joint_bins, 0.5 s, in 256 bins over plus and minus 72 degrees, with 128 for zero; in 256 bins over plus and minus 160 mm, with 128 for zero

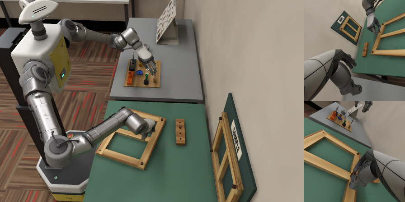R joints 41 68 -49 113 85 -51 -19, 599 -270 70, 2 0 -100, 45 90 1, 1, tips 18 39 122, 19 65 123, 7 48 69, -11 45 62. L joints 43 41 -34 133 42 -85 16, 596 113 219, 30 7 -95, -61 78 -14, 63, tips 12 -11 134, 26 -91 136, 7 -90 135, -11 -43 71. Torso joints 730. Base. Camera 656 -1122 1137, -3 72 -69, 100 4 1

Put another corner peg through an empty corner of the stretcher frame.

108 152 136 152 148 133 98 0 128 128 128 128 128 128 128 128 128 128 128 128 128 128 128 128 128 128 128 156 128 128 128 128 128 128 128 128 128 128 128 128 128 128 128 128
